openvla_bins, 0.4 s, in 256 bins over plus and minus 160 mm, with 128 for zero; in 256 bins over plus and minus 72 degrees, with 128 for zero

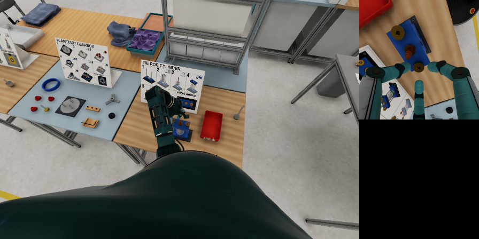R -35 -6 845, 0 50 87, -95 27 -15, 37, tips 0 -27 152, 23 14 153, -23 14 153. Base. Camera 1720, 0 -50 -87

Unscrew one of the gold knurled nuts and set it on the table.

128 129 129 128 128 128 65 128 128 128 128 128 128 128 128 128 128 128 128
